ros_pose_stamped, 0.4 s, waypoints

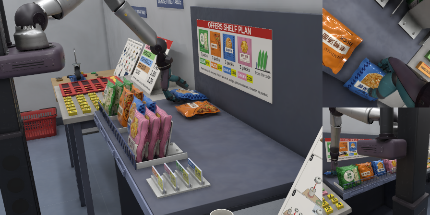R 657 107 49, 77 0 -64, -64 1 -77, 60, tips 15 9 124, 21 84 126, 4 85 125, -12 85 122, -28 87 109. Base. Camera 70 -1544 527, 27 92 -30, 95 -31 -8
pose: {position: {x: 0.6570, y: 0.1068, z: 0.0486}, orientation: {x: -0.638, y: 0.642, z: -0.299, w: 0.302}}
gripper: {position: 0.0600}
thumb: {thumb_x: 0.0151, thumb_y: 0.0095, thumb_z: 0.1242}
index: {index_x: 0.0210, index_y: 0.0843, index_z: 0.1255}
middle: {middle_x: 0.0038, middle_y: 0.0846, middle_z: 0.1252}
ring: {ring_x: -0.0124, ring_y: 0.0848, ring_z: 0.1217}
little: {little_x: -0.0277, little_y: 0.0873, little_z: 0.1094}
base: {forward: 0.0000, left: 0.0000, turn_left: 0.000}

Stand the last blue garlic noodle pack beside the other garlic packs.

pose: {position: {x: 0.6571, y: 0.1066, z: 0.0486}, orientation: {x: -0.638, y: 0.642, z: -0.299, w: 0.302}}
gripper: {position: 0.0505}
thumb: {thumb_x: 0.0152, thumb_y: 0.0172, thumb_z: 0.1242}
index: {index_x: 0.0210, index_y: 0.0824, index_z: 0.1255}
middle: {middle_x: 0.0038, middle_y: 0.0827, middle_z: 0.1253}
ring: {ring_x: -0.0124, ring_y: 0.0853, ring_z: 0.1212}
little: {little_x: -0.0272, little_y: 0.0877, little_z: 0.1094}
base: {forward: 0.0001, left: 0.0000, turn_left: 0.000}
